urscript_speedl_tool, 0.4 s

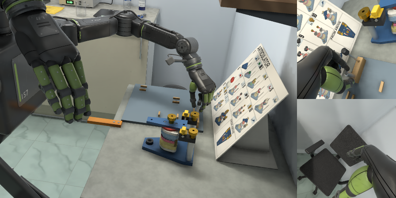R -128 265 458, 0 100 0, 73 0 -68, 96, tips 15 -12 123, 21 106 124, 4 106 125, -13 107 122, -28 104 102. L 221 577 980, 0 100 0, -64 0 77, 9, tips 15 -30 125, 15 -64 126, 6 -43 74, -10 -40 67, -22 -39 60. Base. Camera 645, 3 49 87, 100 -7 0

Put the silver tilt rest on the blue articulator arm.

speedl(in_tool([0.000, 0.000, 0.000, 0.00, 0.00, 0.00]), a=5) # right
rq_move(0) # right
set_thumb([0.000, 0.000, 0.000]) # right
set_index([0.000, 0.000, 0.000]) # right
set_middle([0.000, 0.000, 0.000]) # right
set_ring([0.000, 0.000, 0.000]) # right
set_little([0.000, 0.000, 0.000]) # right
speedl(in_tool([0.000, 0.000, 0.000, 0.00, 0.00, 0.00]), a=5) # left
rq_move(255) # left
set_thumb([0.000, -0.005, 0.000]) # left
set_index([0.002, 0.013, 0.001]) # left
set_middle([0.000, 0.000, 0.000]) # left
set_ring([0.000, 0.000, 0.000]) # left
set_little([0.000, 0.000, 0.000]) # left
set_base([0.000, 0.000, 0.000])
